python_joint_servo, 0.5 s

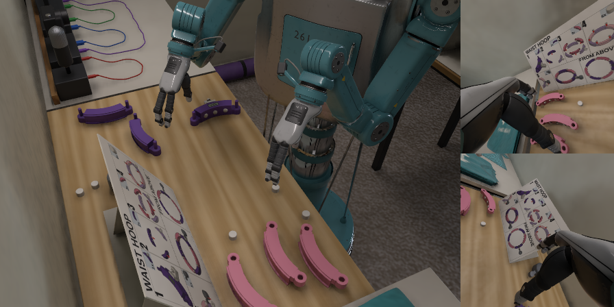R joints 11 26 -3 142 24 -105 21, 386 -255 228, 0 0 -100, 100 6 0, 96, tips 15 -9 124, 21 102 125, 4 103 125. L joints 29 -10 -29 123 -17 -115 19, 440 64 262, 0 0 -100, -100 0 0, 96, tips 15 12 123, 21 -106 124, 4 -106 125. Torso joints 355. Base. Camera 1038 282 897, -61 -36 -70, -51 86 0
right.servo_j([0.191, 0.462, -0.044, 2.480, 0.413, -1.836, 0.365])
right.gripper.move(0.096)
right.move_thumb(0.015, -0.009, 0.124)
right.move_index(0.021, 0.102, 0.125)
right.move_middle(0.004, 0.103, 0.125)
left.servo_j([0.505, -0.176, -0.498, 2.146, -0.291, -2.004, 0.336])
left.gripper.move(0.096)
left.move_thumb(0.015, 0.012, 0.123)
left.move_index(0.021, -0.106, 0.124)
left.move_middle(0.004, -0.106, 0.125)
torso.move(0.355)
base.move(0.000, 0.000, 0.000)

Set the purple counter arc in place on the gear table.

right.servo_j([-0.196, 0.585, 0.228, 2.428, 0.762, -1.454, -0.041])
right.gripper.move(0.059)
right.move_thumb(0.016, 0.020, 0.124)
right.move_index(0.021, 0.080, 0.125)
right.move_middle(0.004, 0.085, 0.125)
